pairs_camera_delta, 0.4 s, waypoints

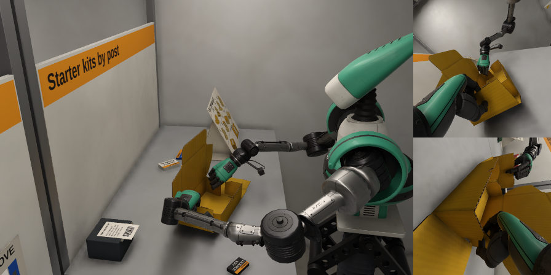R 26 204 1527, -54 60 59, -50 33 -80, 0, tips 17 36 106, 20 50 108, 6 45 62, -10 43 56, -22 42 51. L -40 255 1248, 8 64 76, -27 75 -60, 0, tips 16 -39 120, 19 -53 121, 6 -43 71, -10 -40 63, -21 -39 57. Base. Camera 809, 0 -92 -38

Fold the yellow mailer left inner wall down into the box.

R: position x=-1 y=+4 z=+3 rotation rx=-0.1 ry=+0.2 rz=-0.3 thumb thumb_x=+3 thumb_y=+19 thumb_z=-12 index index_x=+4 index_y=-15 index_z=-13 middle middle_x=+0 middle_y=-1 middle_z=+0 ring ring_x=+0 ring_y=-1 ring_z=+0 little little_x=+0 little_y=+0 little_z=+0 | L: position x=+22 y=-5 z=+49 rotation rx=-1.4 ry=+2.5 rz=+4.2 grip=+25 thumb thumb_x=-1 thumb_y=+20 thumb_z=+5 index index_x=-6 index_y=-23 index_z=+5 middle middle_x=+0 middle_y=+0 middle_z=+3 ring ring_x=+0 ring_y=+0 ring_z=+3 little little_x=+0 little_y=+0 little_z=+2
